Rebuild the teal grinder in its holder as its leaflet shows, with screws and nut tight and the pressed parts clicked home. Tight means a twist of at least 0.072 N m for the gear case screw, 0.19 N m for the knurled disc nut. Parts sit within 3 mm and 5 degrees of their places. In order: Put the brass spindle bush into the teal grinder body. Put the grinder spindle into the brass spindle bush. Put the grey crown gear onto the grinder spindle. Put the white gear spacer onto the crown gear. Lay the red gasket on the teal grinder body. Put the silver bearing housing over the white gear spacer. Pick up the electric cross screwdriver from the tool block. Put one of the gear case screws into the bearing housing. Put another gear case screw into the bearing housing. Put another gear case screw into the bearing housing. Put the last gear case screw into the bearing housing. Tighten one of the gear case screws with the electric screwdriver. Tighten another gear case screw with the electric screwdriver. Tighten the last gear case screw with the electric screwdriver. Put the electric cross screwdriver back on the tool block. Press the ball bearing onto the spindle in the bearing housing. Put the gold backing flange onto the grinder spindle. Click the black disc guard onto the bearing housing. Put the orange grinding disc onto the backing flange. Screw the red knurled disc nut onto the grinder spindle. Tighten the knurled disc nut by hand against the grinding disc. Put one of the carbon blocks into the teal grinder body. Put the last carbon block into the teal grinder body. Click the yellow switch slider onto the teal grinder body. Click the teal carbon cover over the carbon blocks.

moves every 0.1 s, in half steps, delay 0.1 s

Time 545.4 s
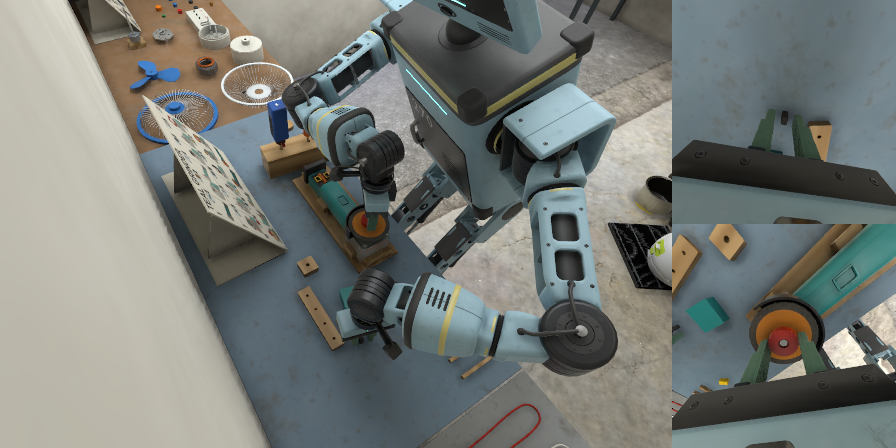C554 R524687390501600500502500600038e484652454 L519712328500600499404499471025e589640303

R500500500500562500500
R500500500500530500500
hold
R500500500
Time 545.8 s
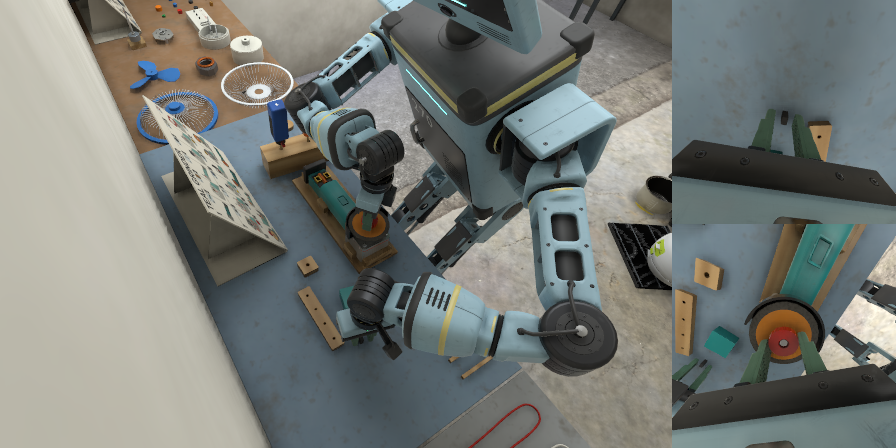C554 R524687390501600500537500593038e485655454 L519712328500600499404499471025e589640303

hold
R500500500500500500520
hold
hold
hold
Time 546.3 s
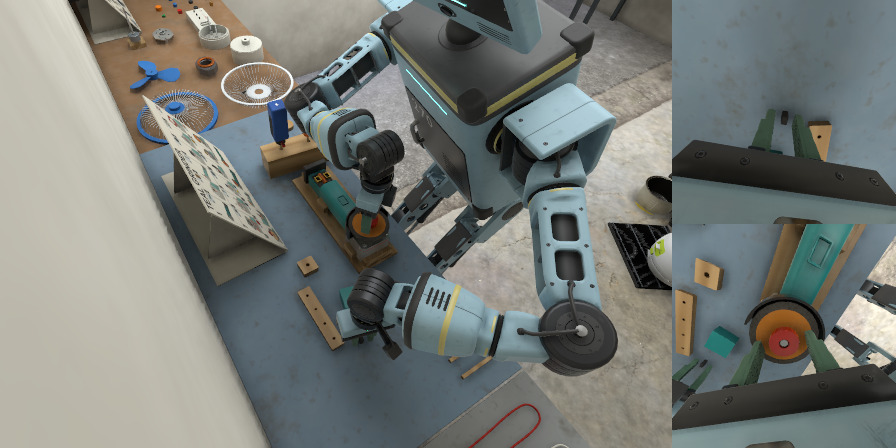C554 R524687390501600500537500593058e485655454 L519712328500600499404499471025e589640303

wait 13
R500500500500486500500
R500500500500462500500
R500500500500444500500
R498500499500438500500
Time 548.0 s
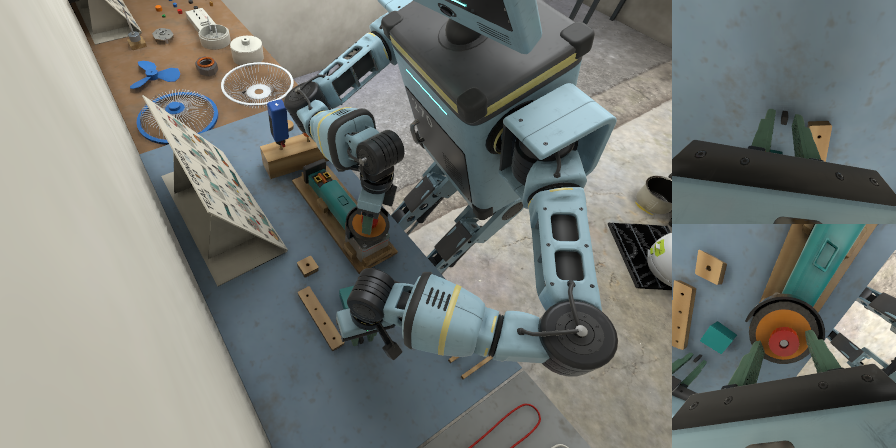C554 R524687390501600500525500597058e485655454 L519712328500600499404499471025e589640303

R498500499500438500500
R499500502500438500500
R499500502500438500500
R500500500498438499500
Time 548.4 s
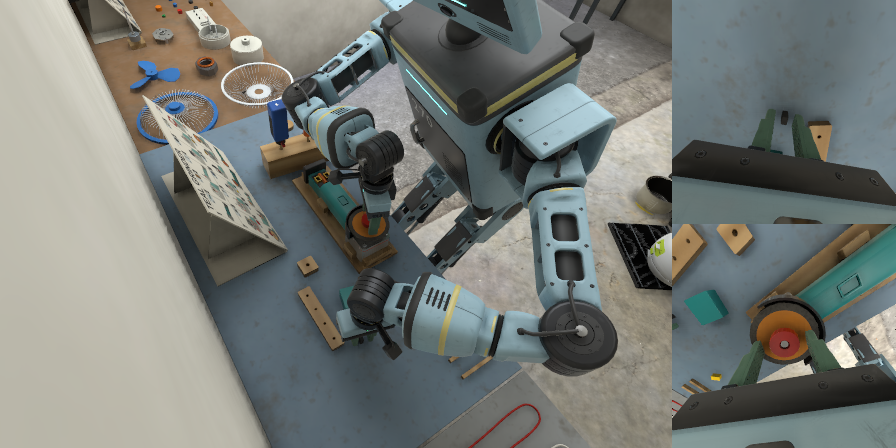C554 R523687391501600500479500598058e484652454 L519712328500600499404499471025e589640303

R500500500498438499500
R500500500500438500500
R500500500500438500500
R501500498500438500500
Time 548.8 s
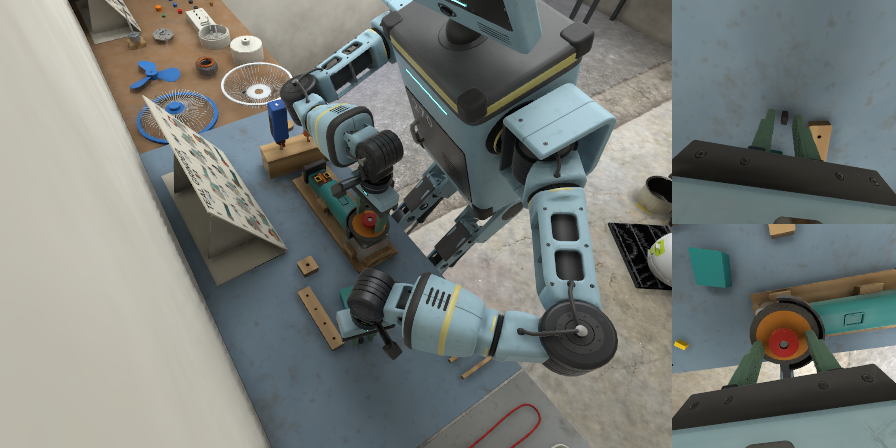C554 R523687391501600500437501578058e482650454 L519712328500600499404499471025e589640303

R500500500500438500500
R500500500500440500500
R500500500500438500500
R500500500500438500500
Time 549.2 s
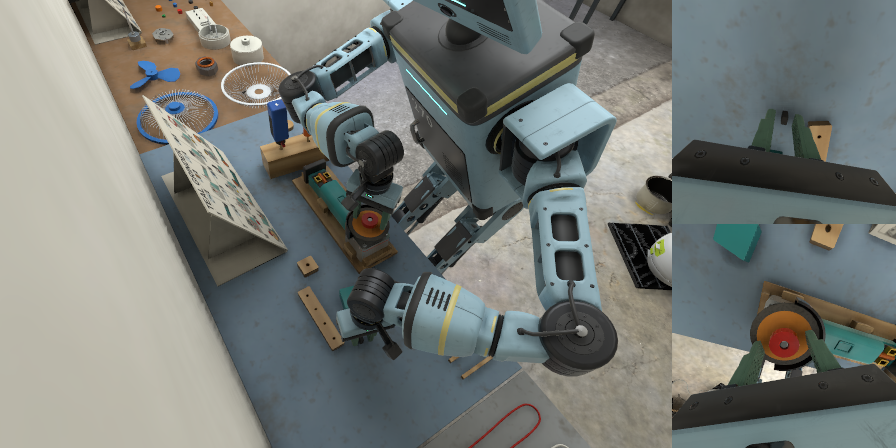C554 R523687391501600500409501541058e482647454 L519712328500600499404499471025e589640303

R500500500500438500500
R499500502500438500500
R499498502500438500500
R500498500500438500500
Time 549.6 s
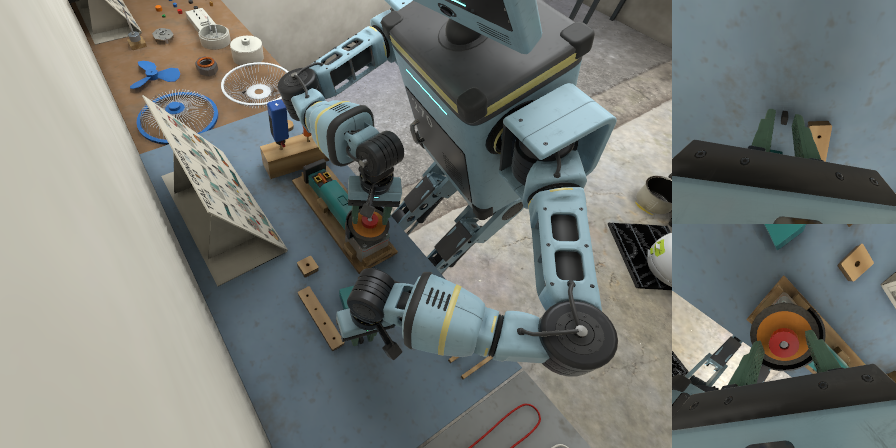C554 R523687391501600501400501496058e481645454 L519712328500600499404499471025e589640303

R500500500500438500500
R500502500500438500500
R500500500500440500500
R500500500498438499500
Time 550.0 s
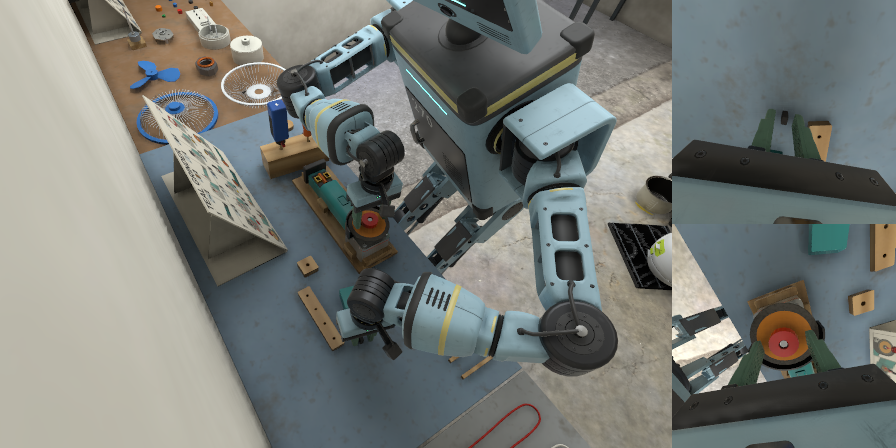C554 R523687391500600501410501457058e481643454 L519712328500600499404499471025e589640303

R500500500498438499500
R498500499500438500500
R498500499500438500500
R501500498500452500500
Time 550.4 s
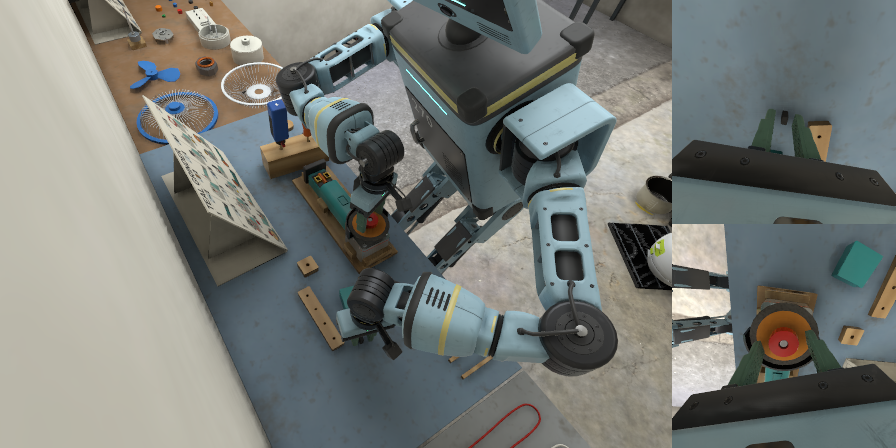C554 R523687391500600500439501421058e480642454 L519712328500600499404499471025e589640303

hold
hold
R499500502500500500500
hold
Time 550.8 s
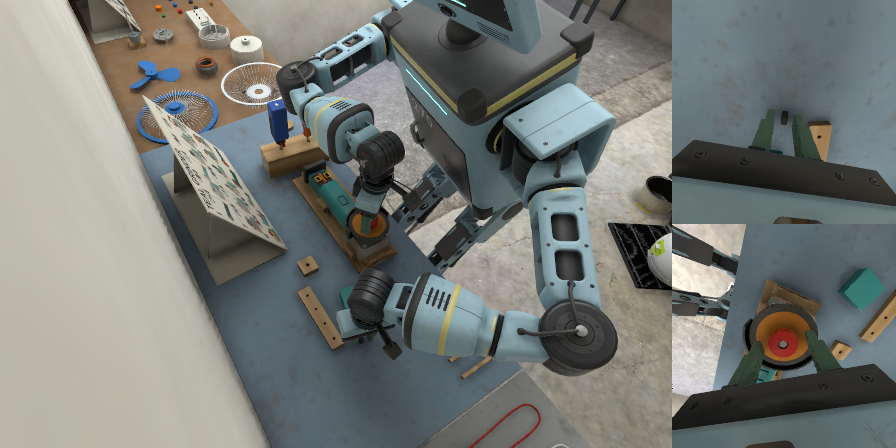C554 R523687390500600501463501407058e480641453 L519712328500600499404499471025e589640303

hold
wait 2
R502500501500500500497
hold
R500500500500500500497
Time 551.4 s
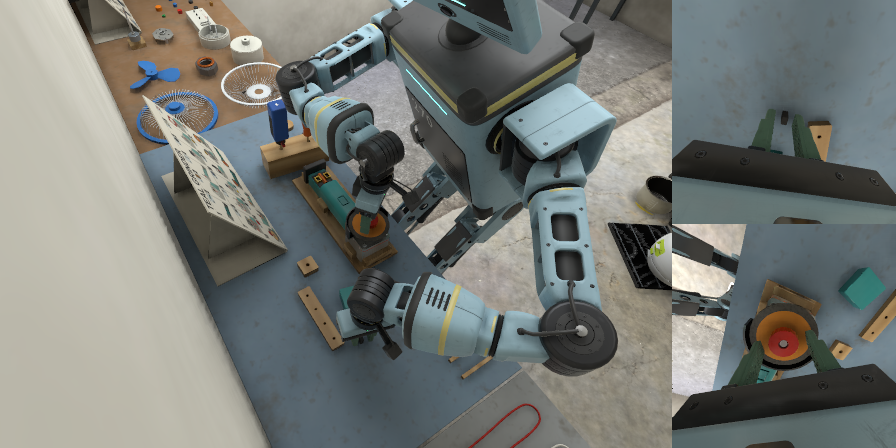C554 R523687391500600501463501407055e480641454 L519712328500600499404499471025e589640303

hold
R500500500500500500497
hold
R500500500500500500497
